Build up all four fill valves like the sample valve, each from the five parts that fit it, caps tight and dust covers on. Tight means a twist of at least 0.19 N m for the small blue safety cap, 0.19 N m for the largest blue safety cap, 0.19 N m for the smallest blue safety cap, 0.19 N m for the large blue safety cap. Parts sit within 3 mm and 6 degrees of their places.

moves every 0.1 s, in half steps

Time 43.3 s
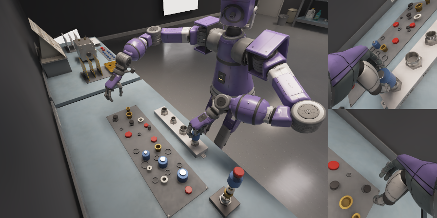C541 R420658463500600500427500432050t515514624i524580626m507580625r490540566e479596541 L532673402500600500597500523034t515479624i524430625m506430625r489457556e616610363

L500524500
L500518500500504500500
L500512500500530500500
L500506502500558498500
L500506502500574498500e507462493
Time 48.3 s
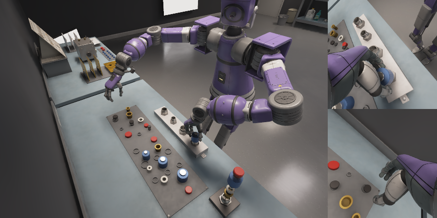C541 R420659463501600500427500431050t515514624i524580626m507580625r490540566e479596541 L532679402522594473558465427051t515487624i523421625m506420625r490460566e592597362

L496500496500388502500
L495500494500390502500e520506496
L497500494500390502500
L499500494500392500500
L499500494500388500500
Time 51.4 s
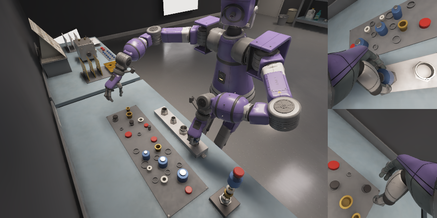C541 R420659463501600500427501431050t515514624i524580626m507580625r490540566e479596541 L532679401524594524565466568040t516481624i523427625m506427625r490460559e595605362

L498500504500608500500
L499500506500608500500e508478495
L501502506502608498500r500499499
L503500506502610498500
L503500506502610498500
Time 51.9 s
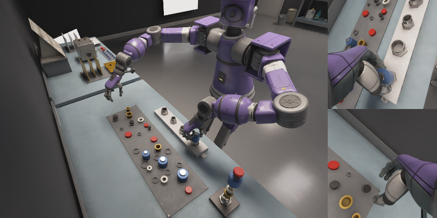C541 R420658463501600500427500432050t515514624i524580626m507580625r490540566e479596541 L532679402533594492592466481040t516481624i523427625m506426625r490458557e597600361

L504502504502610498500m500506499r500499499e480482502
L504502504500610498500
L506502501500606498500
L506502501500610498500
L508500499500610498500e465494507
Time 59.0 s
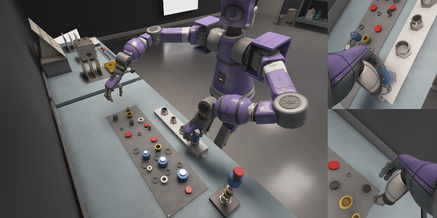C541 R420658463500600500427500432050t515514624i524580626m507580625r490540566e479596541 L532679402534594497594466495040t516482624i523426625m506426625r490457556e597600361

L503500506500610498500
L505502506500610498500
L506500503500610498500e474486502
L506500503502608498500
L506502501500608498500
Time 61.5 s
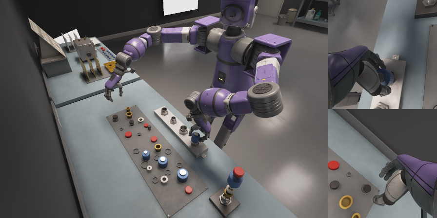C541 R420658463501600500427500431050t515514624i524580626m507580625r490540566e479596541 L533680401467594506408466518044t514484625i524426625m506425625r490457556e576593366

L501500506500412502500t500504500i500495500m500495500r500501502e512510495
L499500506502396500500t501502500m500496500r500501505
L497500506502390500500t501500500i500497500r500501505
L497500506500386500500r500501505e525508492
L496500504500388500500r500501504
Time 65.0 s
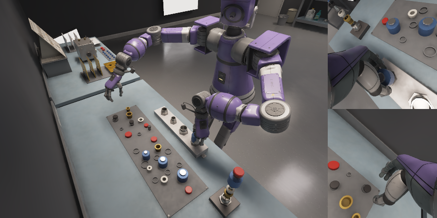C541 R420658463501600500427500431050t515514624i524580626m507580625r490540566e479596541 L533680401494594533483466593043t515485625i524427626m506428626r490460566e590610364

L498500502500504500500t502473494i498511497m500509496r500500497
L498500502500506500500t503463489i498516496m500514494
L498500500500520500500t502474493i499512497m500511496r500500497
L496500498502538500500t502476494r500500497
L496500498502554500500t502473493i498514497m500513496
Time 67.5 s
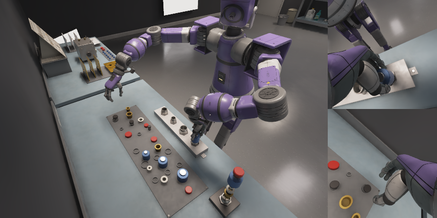C541 R420658463501600500427500431050t515514624i524580626m507580625r490540566e479596541 L533680402475594479430467437038t514481624i524428625m506427625r490456555e581595364

L503500494496574500500
L503500494498570502500e484490505
L503500494498562502500
L501500492496558502500
L501500492496556502500t498468490m501514495
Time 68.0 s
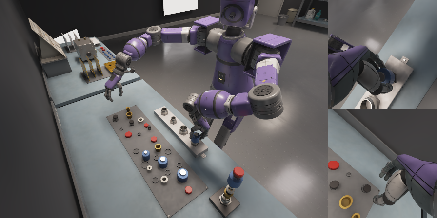C541 R420658463501600500427500431050t515514624i524580626m507580625r490540566e479596541 L533680402467594497406467489038t519481624i523427625m505429625r490456555e577594366

L501500492498550502500
L499500490498544502500t493468490
L499500492496538504500e496488502
L499500494496532504500t489468490
L498502500498520504500
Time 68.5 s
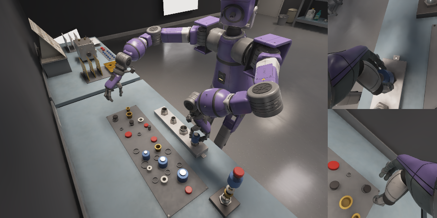C541 R420658463500600500427500431050t515514624i524580626m507580625r490540566e479596541 L533680401469595509408468523036t523480624i523430625m505429625r490456555e576592366

Lt488468490i499513497
hold
Lt486468489
Lt495476494i499510498m501511497
L498500502499504506500t496492499i500503499m500504499
L498500502499506506500t500501500i500499500m500499500
L498502502498506504500t499501500i500499500
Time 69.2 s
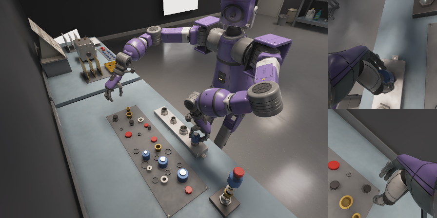C541 R420658463501600500427500431050t515514624i524580626m507580625r490540566e479596541 L533680401469594510409467527038t524481624i524429625m505429625r490456555e576592366

Lt499502500i500499500m500498500
L498500502t499502500i500498500m500497500
Lt497505500i500494500m500494500r500501502
L500500500500498502500t494504500i500493500m501495500r500501505
L500498500500492498500t494502500i500495500r500501505
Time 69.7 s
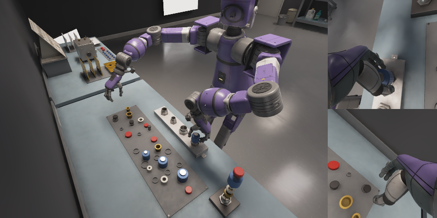C541 R420658463500600500427500431050t515514624i524580626m507580625r490540566e479596541 L533680401468594510410466528049t521487624i524422625m505422625r490457558e576592366

L498486502496476482500t495500500i500498500r500501505
L494472503493458465500t497499500r500501505
L490466503498432454500r500501504
L490466503504412455500r500501503e469508517
L496468498505402471500e506504497
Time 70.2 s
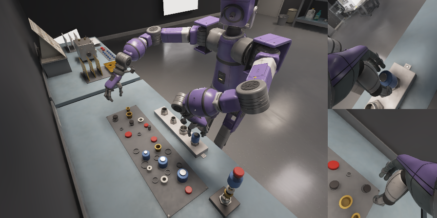C541 R420659463501600500427500432050t515514624i524580626m507580625r490540566e479596541 L533673402496600500402496481050t516486624i524420625m506421625r490459565e567593371

L497472494503400490500e542498478
L501480490500400500500e565496468
L499486486500402502500m501499500e573498467
L494488478500400500500e580498471
L493490472500400500500e584496474
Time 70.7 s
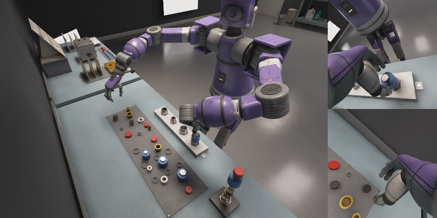C541 R420658463501600500427500431050t515514624i524580626m507580625r490540566e479596541 L532668399501600499457500410051t516486624i524420625m506421625r490459566e583592364

L493492465500400502500e589494480
L492496459500402502500e587496484
L489498451500402502500e583494490
L489504447500400502500e578496495
L485502441498402502500e568492498
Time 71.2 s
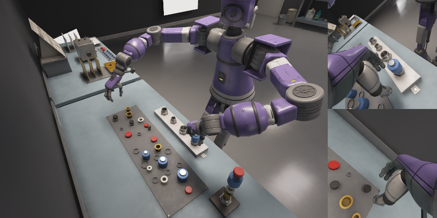C541 R420658463500600500427500431050t515514624i524580626m507580625r490540566e479596541 L529667387501600500547499412051t516486624i524420625m507420625r490459566e605590360

L486508437500404502500e554490501
L486512433500408502500e540492502
L483510429498412502500e530494503
L484518431498418500500e512500501
L484520431498422500500e506512499
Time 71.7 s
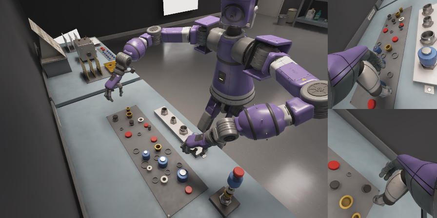C541 R420658463501600500427500431050t515514624i524580626m507580625r490540566e479596541 L525670369501600500597499477051t516486624i524420625m507420625r490459566e614589360

L481524427498422500500e502534500
L481532419498418500500e494552501
L477542408496408500500e476554502
L478556412496404500500e452550502
L479560424496406502500e438548506
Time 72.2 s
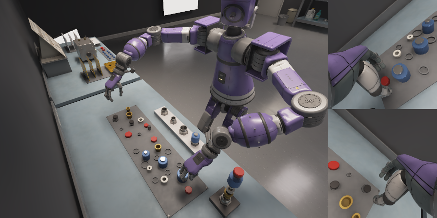C541 R420658463500600500427500432050t515514624i524580626m507580625r490540566e479596541 L520680347501600502584499554051t516486624i524420625m507420625r490459566e609600360

L487558451496420500500e440546507
L494540478494444501500e455534508
L497524492496468500500
L500508498
hold
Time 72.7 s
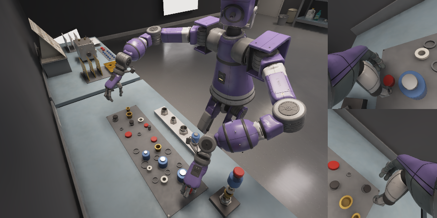C541 R420658463500600500427500431050t515514624i524580626m507580625r490540566e479596541 L518689340499600501552500585051t516486624i524420625m507420625r490459566e599607362

hold
L500518500t499497500i500502500m500502500
L500534500t499495500i500505500m500504500
L500530502m500504500
L498516502t500496500i500504500m500504500
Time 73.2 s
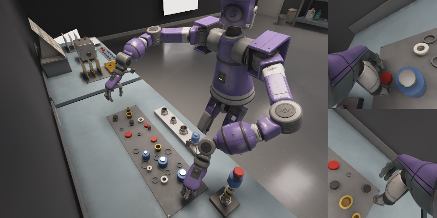C541 R420659463501600500427501431050t515514624i524580626m507580625r490540566e479596541 L518694340500600500552500585043t515482624i524424625m507424625r490459566e598610363

L500508500t500496500i500504500m500504500
Lt500496500i500504500m500504500
Lt500496500i500504500m500504500
Lt500496500i500504500m500504500
Lt500496500i500504500m500504500
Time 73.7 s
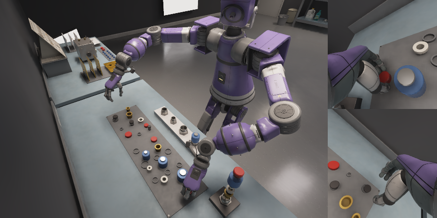C541 R420658463500600500427500431050t515514624i524580626m507580625r490540566e479596541 L518695340500600500552500585031t515476624i524430625m507430625r490459566e598610363

Lt500496500i500504500m500504500
Lt500499500i500504500m500504500
Lt500496499i500501500m500501500
Lt501487497i499504499m499504499r500500498
L500498500t502478494i499508498m499507497r500500497
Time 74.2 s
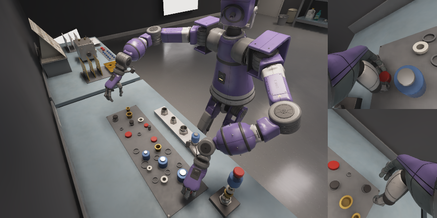C541 R420658463501600500427500431050t515514624i524580626m507580625r490540566e479596541 L518695340500600500552500585025t515473624i524433625m506433625r490459565e598610363

L500486500t502477493i498510497m499510496r500500497
L500470502500504500500t502478493i498512497m500511496r500500497
L501446514500520500500i498513496r500500497
L507426530500536498500m500511496r500500497
L513422555500544500500r500499497e551454491
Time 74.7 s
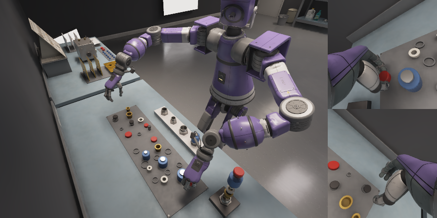C541 R420658463501600500427500431050t515514624i524580626m507580625r490540566e479596541 L519682345500600499567500575024t515472624i524433625m506433625r490459560e604605361

L519432579500548500500
L523446596500550500500i499512497r500499497
L524460604502552498500
L524468608502552498500
L526476610502552500500r500499499
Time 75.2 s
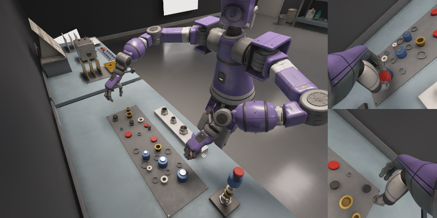C541 R420658463501600500427500431050t515514624i524580626m507580625r490540566e479596541 L525669371500600499593500536023t515472624i525434625m506434625r490458556e617598361

L526482610502552500500
L526488610502550498500e508492499
L524494606502548498500e498494498
L521500593502542500500e494500499
L514504565502530500500
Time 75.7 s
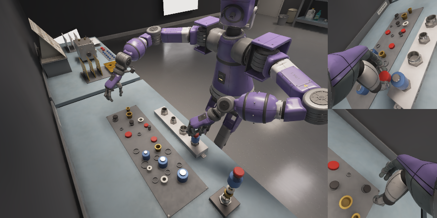C541 R420658463500600500427500432050t515514624i524580626m507580625r490540566e479596541 L532667398500600499600500495023t515472624i525434625m506434625r490457556e619597361

L510508541502518500500
L506504520502510500500
hold
L500500500
hold
L500502500
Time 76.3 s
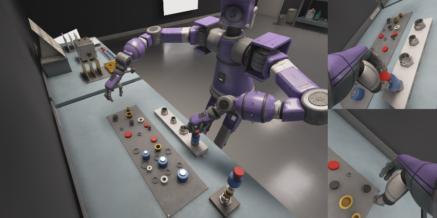C541 R420658463500600500427500431050t515514624i524580626m507580625r490540566e479596541 L533668402500600500599500488023t515472624i525434625m506434625r490457556e618597361

L500508500498500502500
L500514500497500506500
L502514500
L502514500498500502500
L500516500
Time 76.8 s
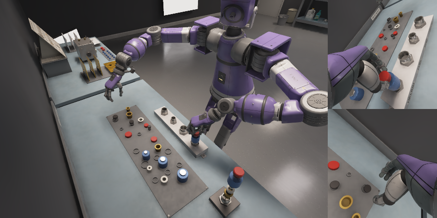C541 R420658463500600500427500431050t515514624i524580626m507580625r490540566e479596541 L533671402497600498599503488023t515472624i525434625m506434625r490457556e619599361

L500518500
L500516500
L500516500
L500516500
hold
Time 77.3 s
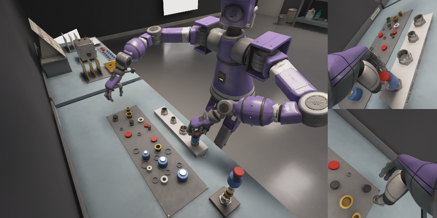C541 R421658463500600500427500431050t515514624i524580626m507580625r490540566e479596541 L533673402496600498599504488023t515473624i524435625m506435624r490457556e618600361

L500506498
L500498498
L500494500
L500492500
L500492500
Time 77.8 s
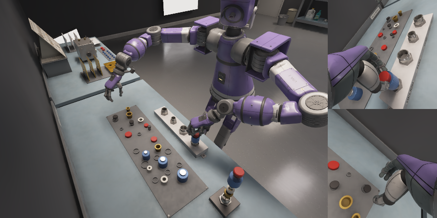C541 R420658463500600500427500432050t515514624i524580626m507580625r490540566e479596541 L533673402497600498599503488023t515473624i525434625m506434625r490457556e618600361

L500492500
hold
Li497512496
Rt500498500i500501500m500502500 Lt502483495i498509497m500507497
R504504500 Lt500494499i499503499m500503499
R506508499500498500500 L500494500500502500500t500501500i501500500m500499500
R508510499 L500494500500504500500t500501500i500499500m500499500
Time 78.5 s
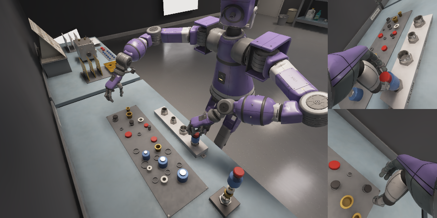C541 R421659463500600500428500431053t515513624i524580625m507581625r490540566e479596541 L533672402496600498599503487027t515475625i525433626m506433625r490457556e619600361

R508510499500498500500 Lt500501500i500498500m500498500
R508510499500498500500 Lt500501500i500498500m500497500
R508510499500498500500 L500502500500498500500t500505500i500494500m500494500r500501502
R512518499500496500500 L500502500500496500500t500510500i500490500m500489500r500501505
R516526499500494500500 L500500500i499491500r500501505
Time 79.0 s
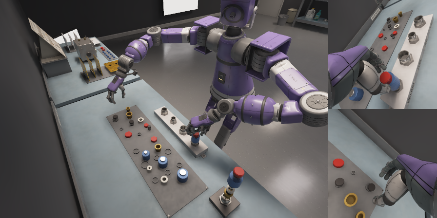C541 R424663463500600500430500429053t515513624i524580625m507581625r490540566e479598542 L533672402496600498599503488044t514482625i525424626m506423625r490458559e619600361

R518530498500494500500 L500488498502498498500m500495500r500501506
R520530498500494500500 L497478490502496496500r500501505
R520530498500494500500 L485474463502490496500r500501504
R518530498500494500500 L470476432502484496500e494476499
R518530496500494500500 L460478409502480498500
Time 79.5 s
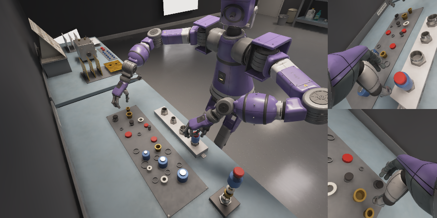C541 R429671462500600500434500425053t515513624i524580625m507581625r490540566e480601543 L528666391499600499600501497050t514486625i524421626m506421625r490460565e618596361

R518532496500494500500 L457480400502478498500
R518536498500494498500 L459484399500476498500
R518532498500494500500 L454478396498476500500
R516530499500494500500 L457482400498478502500
R516530499500494500500 L456482398500476502500e466488497
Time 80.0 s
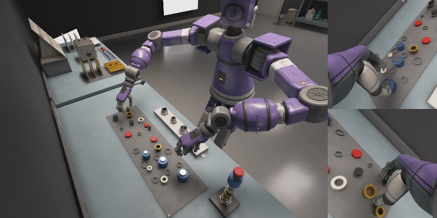C541 R434680462501600500438501421053t515513624i524580625m507581625r490540566e481604542 L516661364500600500598500519050t514486625i524421626m506421625r490460566e613593360

R512522499 L456484396500476500500
R506514499500498500500 L457486400498478500500
R504512502 L459490405498478500500
R504512502500498500500 L464492415498480500500
R504510500 L474496438498486500500
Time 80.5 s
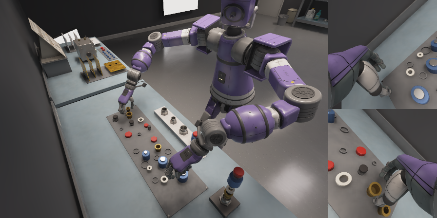C541 R435684462500600501440501420053t515513624i524580625m507581625r490540566e481606542 L506658339500600500593499537050t514486625i524421626m506421625r490460566e601592360

R504510500500498500500 L485500463498492500500
L492504483
R502502500
L500500500
hold
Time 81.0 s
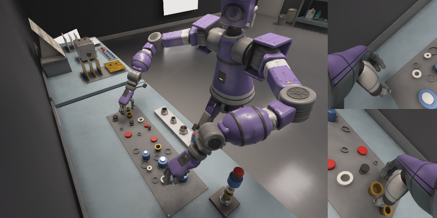C541 R436685461500600501440501420053t515513624i524580625m507581625r490540566e481607542 L504658336500600500592500539050t514486625i524421626m506421625r490460566e598593361

R500502500t500503500i500497500m500497500
R500518500t500505500i500495500m500495500
R500534500t500505500i500495500m500495500
R500530500t500505500i500495500m500495500
R498516500t500504500i500494500m500495500
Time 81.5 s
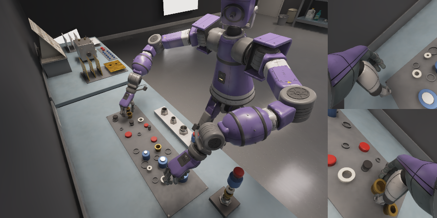C541 R436690461500600501440501420040t515519624i524574626m507575625r490540566e481609540 L504659336500600500592500539050t514486625i524421626m506421625r490460566e598593360

R498506500t500504500i500494500m500495500
Rt500504500i500494500m500495500
Rt500501500i500499500m500495500
Rt500503500i499498500m500499500
Rt501509498i499495499m500498499r500500498
Rt501516497i499492498m499495498r500500497
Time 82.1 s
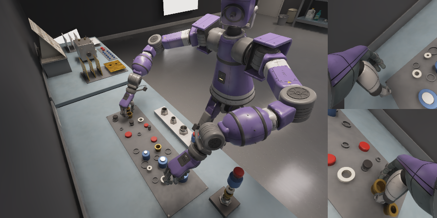C541 R436691461500600501440501420035t515520625i524570626m507571626r490540566e481610540 L504658336500600500592500539050t514486625i524421626m506421625r490460566e598593361

Rt501517496i499491497m499493497r500500497
R500498500t501517496i499490497m500492497r500500497
R500486500i499491498m500492498r500500497
R506470495500498500500r500500497e497480508
R537462483500494500500r500500497e497478512
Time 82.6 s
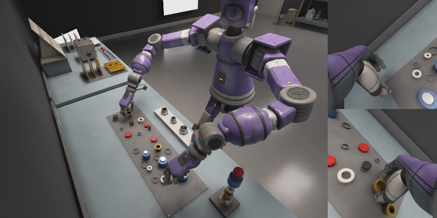C541 R436688461500600500441501420033t515522624i524569625m506570625r490540560e481608541 L504658336500600500592500539050t514486625i524421626m506421625r490460566e598593360

R571460467500490500500e499484512
R596462455500488500500r500501497
R606468450500488500500
R612474448500488498500
R612476446500486498500r500501499
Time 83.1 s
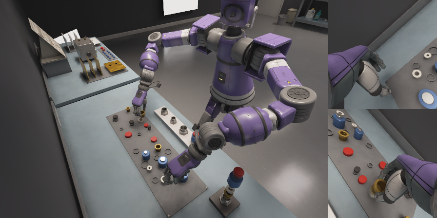C541 R461679450500600500449500414032t515522624i524569625m506570625r490541557e481607542 L504658336500600500592500539050t514486625i524421626m506421625r490460566e598593360

R612478446500486498500e493508465
R612480448500486500500e490508455
R612482448500486500500e491514447 Le500494500
R616486447500486498500e494520436
R614484445500486498500e497520426
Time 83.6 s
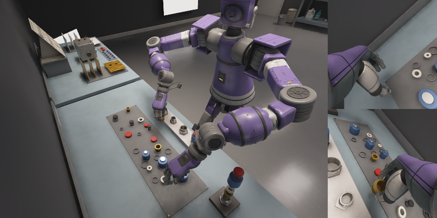C541 R488674437500600500459500409032t515522624i524569625m506570625r490542556e479610529 L504659336500600500592500539050t514486625i524421626m506421625r490460566e598592360

R614488447500486500500e501522418
R606492450500488500500e506524415
R594498457500488500500e511524423
R568504470e513520443
R539510482500496498500
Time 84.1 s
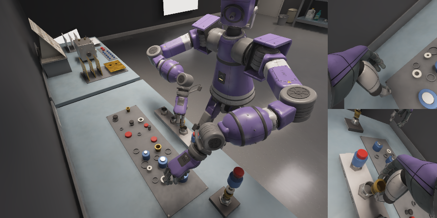C541 R517672423500600500470500405032t515522624i524569625m506570625r490542556e481616509 L504659336500600500592500539050t514486625i524421626m506421625r490460566e598592360

R517506492
R504502498500498500500
R500500500
hold
hold
